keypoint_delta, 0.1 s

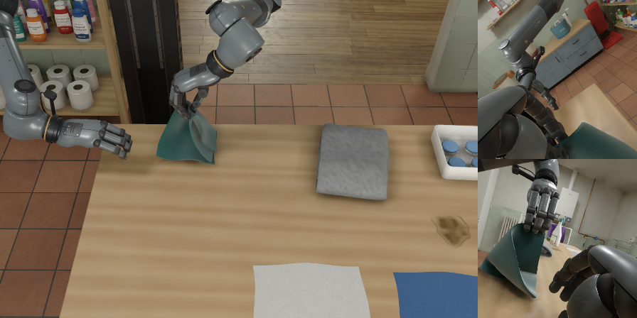R -281 883 913, 59 78 21, 79 -50 -37, 34, tips 17 22 124, 26 72 125, 6 72 125, -15 72 121. L -113 805 961, -10 99 -1, 99 10 7, 1, tips 16 -37 123, 24 -55 125, 6 -55 125, -13 -48 121. Camera 1803, 0 71 70, 100 0 0

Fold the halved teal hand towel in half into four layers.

R517503499499494521505494511t500498500i500502500m500502500r500503500 L500500500496499499505500500t504474488i499517492m500510495r500499500
